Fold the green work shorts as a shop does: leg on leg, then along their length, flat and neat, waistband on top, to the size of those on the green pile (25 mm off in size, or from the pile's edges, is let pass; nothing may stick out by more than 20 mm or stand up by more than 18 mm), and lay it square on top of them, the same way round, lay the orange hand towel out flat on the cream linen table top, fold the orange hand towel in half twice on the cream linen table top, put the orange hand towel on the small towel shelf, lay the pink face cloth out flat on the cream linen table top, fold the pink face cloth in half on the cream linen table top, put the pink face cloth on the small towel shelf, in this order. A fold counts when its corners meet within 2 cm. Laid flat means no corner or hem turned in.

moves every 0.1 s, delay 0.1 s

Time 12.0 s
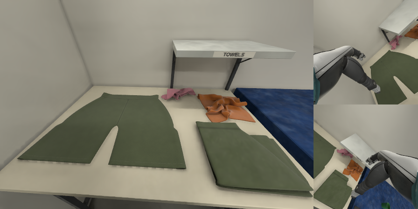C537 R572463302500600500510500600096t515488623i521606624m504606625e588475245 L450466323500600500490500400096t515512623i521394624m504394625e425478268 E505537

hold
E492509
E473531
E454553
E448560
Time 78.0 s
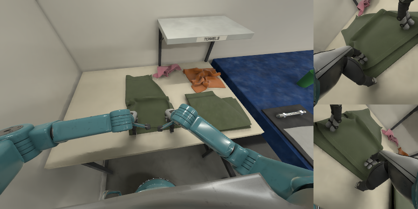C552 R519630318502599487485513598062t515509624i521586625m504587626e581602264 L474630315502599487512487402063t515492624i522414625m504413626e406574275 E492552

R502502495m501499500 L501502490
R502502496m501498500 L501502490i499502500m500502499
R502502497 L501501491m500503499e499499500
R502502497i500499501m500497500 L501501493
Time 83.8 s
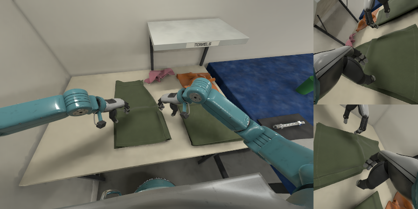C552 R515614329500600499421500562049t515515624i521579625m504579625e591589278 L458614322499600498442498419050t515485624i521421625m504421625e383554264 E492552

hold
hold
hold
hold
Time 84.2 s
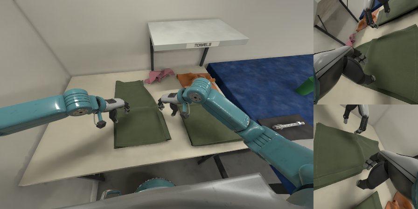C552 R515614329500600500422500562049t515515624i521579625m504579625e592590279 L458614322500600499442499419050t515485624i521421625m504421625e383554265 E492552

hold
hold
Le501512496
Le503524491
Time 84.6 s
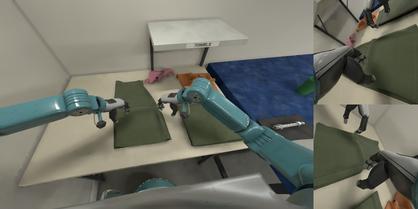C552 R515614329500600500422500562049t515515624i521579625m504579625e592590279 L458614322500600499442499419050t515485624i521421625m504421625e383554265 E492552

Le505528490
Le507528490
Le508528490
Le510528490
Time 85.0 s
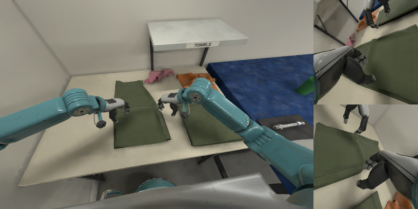C552 R515614329500600500422500562049t515515624i521579625m504579625e592590279 L458614322500600499442499419050t515485624i521421625m504421625e385565261 E492552

Le513529490
Le515529490
Le518529490
Le521529490
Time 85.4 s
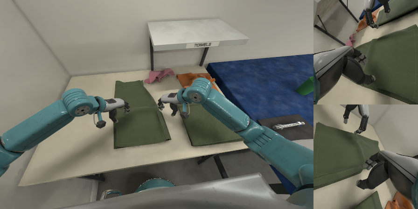C552 R515614329500600500422500562049t515515624i521579625m504579625e592590279 L458614322500600499442499419050t515485624i521421625m504421625e390577257 E492552

Le523528490
Le518520493
hold
hold
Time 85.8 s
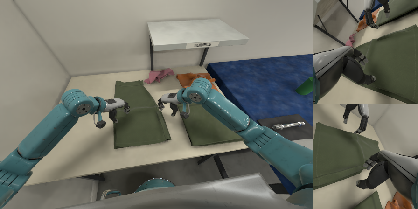C552 R515614329500600500422500562049t515515624i521579625m504579625e592590279 L458614322500600498442499419050t515485624i521421625m504421625e398588253 E492552

R499501502500498500500 L498501502500502500500
R498502504500495501500 L496501504501505499500
R496503506500492501500 L493502506501508499500
R495503508501489501500 L491504507501510499500
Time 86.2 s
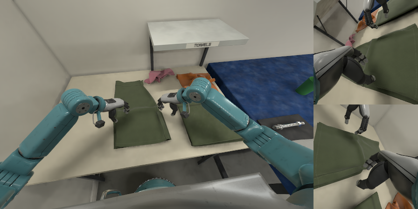C552 R515614330500600500419500559049t515515624i521579625m504579625e592589279 L457614323500600499439499421050t515485624i521421625m504421625e398588253 E492552

R494504510501487502500 L488505509501512499500
R494505511500486502500 L487505511501513498500
R494505511500485502500 L488505511501514498500
R494505511501485502500 L488505510501514498500
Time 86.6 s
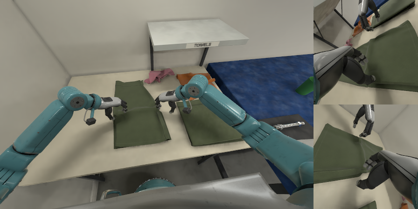C552 R513616334498600500410498544049t515515624i521579625m504579625e590587283 L453616327502600500426502432050t515485624i521421625m504421625e396585254 E492552

R493505511501486502500 L487505510501514499500
R493505511500486501500 L487505510501514499500
R494505511500485501500 L488505511501514498500
R494505511501485502500 L488505511501514498500
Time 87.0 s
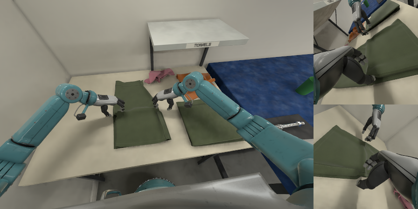C552 R510618339495600500403495523049t515515624i521579625m504579625e586585287 L448619331504600501414504449050t515485624i521421625m504421625e395582257 E492552

R494505511501486502500 L487505510501514499500
R494505511501486501500 L487505510502513499500
R494505511501486501500 L489505510501512499500
R494504509500488501500 L490504508501512499500
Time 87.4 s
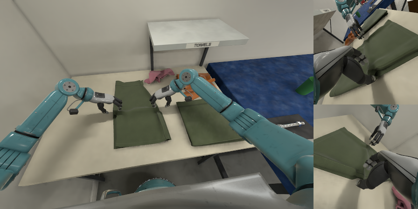C552 R507621344493600500400493501049t515515624i521579625m504579625e579582293 L442621336507600502406507468050t515485624i521421625m504421625e398580262 E492552

R496503507500491501500 L492503506501509499500
R497502505500494501500 L495502505501506500500
R498501502501497501500 L497501503500503500500
R500500501
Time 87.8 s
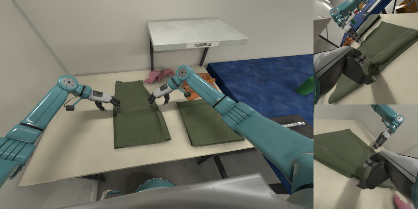C552 R505622347492600499401491488049t515515624i521579625m504579625e573580296 L439622338509600502402509480050t515485624i521421625m504421625e400578267 E492552

hold
hold
R499502500t500503500i500497500m500498500 L501502500t500497500i500503500m500503500
R497504501t500506500i500495500m500495500 L502504500500501500500t500495500i500505500m500505500
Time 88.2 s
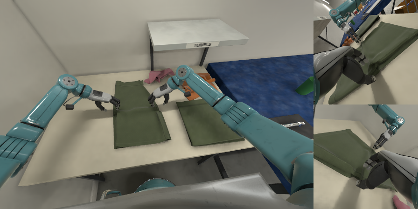C552 R505622347491600499401491486049t515515624i521579625m504579625e573580297 L439622339509600501402509482050t515485624i521421625m504421625e401577268 E492552

R495506502499500501500 L503506501500501499500m500505500
R495507502t499500500i500499500m500499500 L503507502501501499500t500499500i500501500m500501500
R494509502500500502500t500507499i500495499m500498499 L503509501501501498500t500492499i500505500m500503500
R495510501t500501500i500498500m500498500 L503510501500502498500t500499500i500502500m500502500
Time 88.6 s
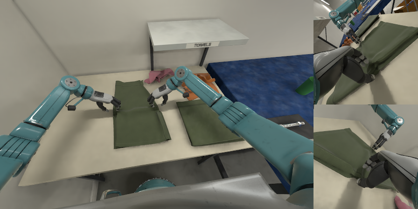C552 R503624348490599498401490486040t515519624i521574625m504575625e571580297 L440624340510599502402510483041t515481625i521425625m504425625e402578268 E492552

R496511501500500501500t500506500i500496500 L503511501t500494499i500504499m500503499
R497511501500500501500t501513497i500491498m500495499 L502511501500501499500t500501500i500499500m500501500
R498511500500500501500t500499500i500501500m500499500 L501511500t500501500i500499500
R499510500 L502509500i500499501m500499501
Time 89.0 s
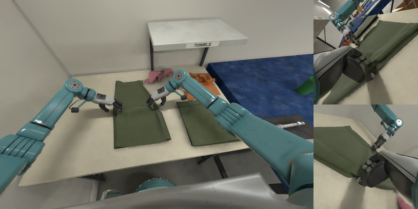C552 R501629348488599498402488486030t515526624i521569625m504572625e568581296 L441629340512599501402512485034t515477624i521428625m504428625e404579269 E492552

R499508500m500502501 L501508500m500499500
R499506500 L500506500
Rt500498501
Rt500498501 L500504500500500500500
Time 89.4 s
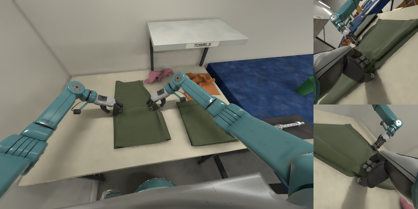C552 R501632349487599498402487486035t515522624i521572625m504572625e567581296 L442632340513599502402513486036t515478624i521427626m504427625e406580270 E492552

Lt500502501
hold
Rt499501500i500499500m500497500 L500504500t499499501i500504500m500503500
R499504499t500502500m500499500 L501504500t500497500m500501500
R497504499t501513497i500492499m500496499 L503504500t500486497i500510498m500505499
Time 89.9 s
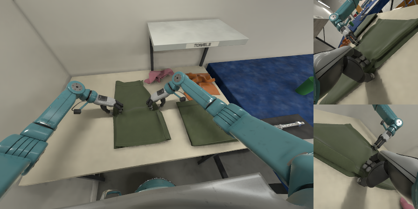C552 R501631349488599499402488486034t515522624i521572625m504571625e566581297 L442631340512599502402512485035t516478625i521429626m504428625e406580270 E492552

Rt502525493i499485497m501493498 L503504500500500500500t501475493i499516496m500508498
Rt503531490i499482495m501491497 Lt502475493i499515496m500508498
R500501500500500500500t501516495i500490497m500493498 Lt501490497i500507498
Rt500501501i500498500m500497500 L500501500t500503502i500499501m500501501
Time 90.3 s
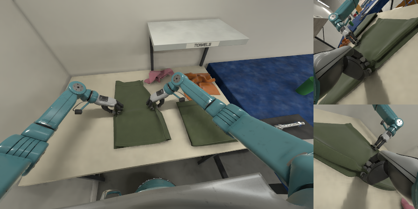C552 R500632348488599498402488486002t517544619i520560623m505564623e566581296 L443632340512599502402512485006t516460620i520442623m504435623e406580270 E492552

Rt499494503i500501501m500500501 Lt499507503i500497501
R499501500t500498502i500498500m500499501 L501501500t499504502i500499501m500500501
R497501499499500502500t500499501i500499500 L502501500500500498500t500501500i500501500m500501500
R497501499t500498501i500500501m500499501 L502502501500500497500t500501501i500500501
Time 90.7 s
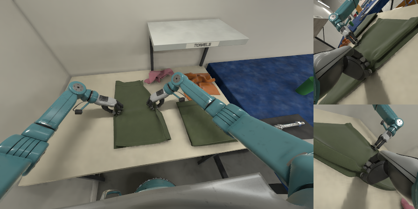C552 R500632348488599498402488486006t516540621i521559623m504562624e566581296 L443632340512599502402513486010t516464622i521441624m504436624e406580270 E492552

R499501500500500502500t500497501i500502501 Lt500502501i500499501m500500501
Rt500496501i500502501 Lt500503501i500498501
R500501500500500500500t500496502i500502501 L501502500t499503501
Ri500502501m500501501
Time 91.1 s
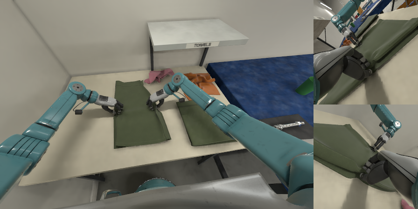C552 R499632348485599498402485486008t516538622i521560624m504561624e566582296 L443632341515599502402515485011t516465623i521441625m504437625e406580270 E492552

Rt500496502i500502501 Lt499503501
Li500498500
R502500501500500499500t500493501i500503500m500503500
R504498501500500498500t500488501i500507500m500507500
R505497501500500498500t500485501i500510500m500510500 Lt499503501i500499501
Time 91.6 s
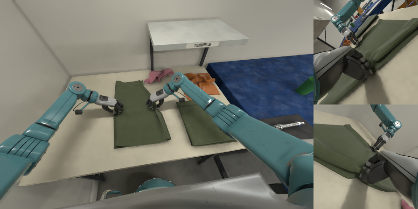C552 R499632348486599498402485486011t516536623i521562625m504562625e566582296 L444632340515599502402515485013t516466623i521439624m504437625e407580270 E492552

R504496501500500498500t500487501i500509501m500509501
R502497501t500493500
Ri500502500m500502500
hold
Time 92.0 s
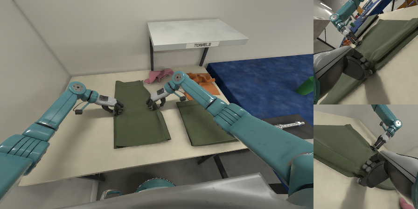C552 R501630348488599498402488486037t515521624i521573626m504573626e567581296 L444632340515599502402515486013t516466623i521439625m504437625e406580270 E492552

hold
R500504500
R500508500
hold
